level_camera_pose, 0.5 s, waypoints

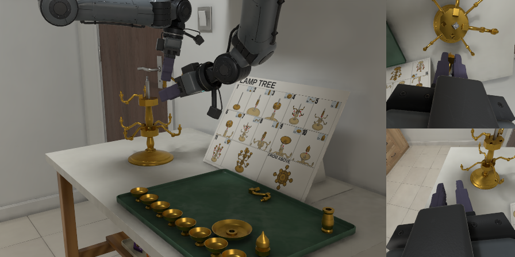R -68 192 1117, -74 38 55, 59 0 81, 22. L -89 182 1385, -20 98 -4, -16 0 99, 11. Base. Camera 450, -1 25 97, 100 2 0
R483548529426538555559500581022 L478545596480598496484500599011 B500500500

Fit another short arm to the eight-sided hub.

R483548529425538555559500581022 L471551595479598495478500598000
